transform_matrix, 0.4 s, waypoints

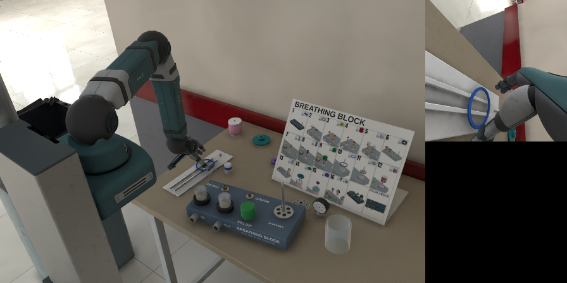R 559 194 42, 47 -26 -85, 56 83 6, 96, tips 15 -9 124, 21 101 126, 4 103 125. Base. Camera -354 -816 996, 58 61 -54, 66 -74 -12
matrix: -0.687 0.558 0.465 0.559 0.498 0.828 -0.257 0.194 -0.529 0.055 -0.847 0.042; gripper: 0.096; thumb: 0.015 -0.009 0.124; index: 0.021 0.101 0.126; middle: 0.004 0.103 0.125
base: 0.000 0.000 0.000

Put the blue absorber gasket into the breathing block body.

matrix: -0.687 0.558 0.466 0.558 0.498 0.828 -0.257 0.195 -0.529 0.055 -0.847 0.032; gripper: 0.088; thumb: 0.015 -0.005 0.125; index: 0.021 0.099 0.127; middle: 0.004 0.101 0.126
